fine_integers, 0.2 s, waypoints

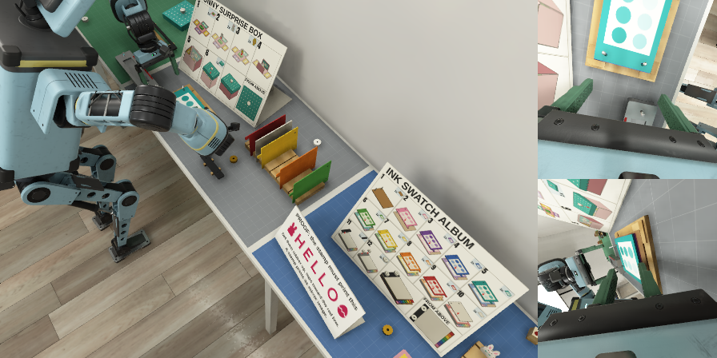R 404 -322 55, 15 91 -39, -6 -38 -92, 36. L 392 -104 64, 0 -26 -97, -100 0 0, 110. Base. Camera 7 -1226 1168, 33 42 -84, 79 -61 0
40386,-32191,5458,-19622,1558,-1059,3623,39216,-10413,6372,20858,-20782,2687,11000,0,0,0

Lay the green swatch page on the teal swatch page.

38816,-36425,8700,-19166,4149,-2759,1823,39179,-10415,6370,20856,-20785,2695,11000,-1,1,0
